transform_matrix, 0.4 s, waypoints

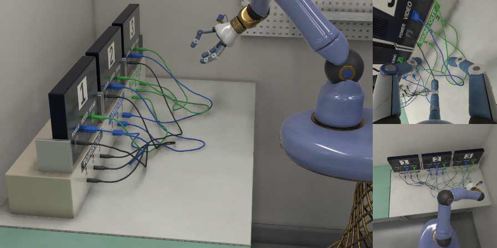R 507 -300 1012, 77 1 -64, -64 0 -77, 60, tips 0 -38 146, 33 19 147, -33 19 147. Base. Camera 338 1647 1645, 10 -90 -42, -99 -12 1
matrix: 0.007 -0.641 0.767 0.507 -1.000 0.002 0.011 -0.300 -0.008 -0.767 -0.641 1.012; gripper: 0.060; thumb: 0.000 -0.038 0.146; index: 0.033 0.019 0.147; middle: -0.033 0.019 0.147
base: 0.000 0.000 0.000

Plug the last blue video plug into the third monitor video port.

done
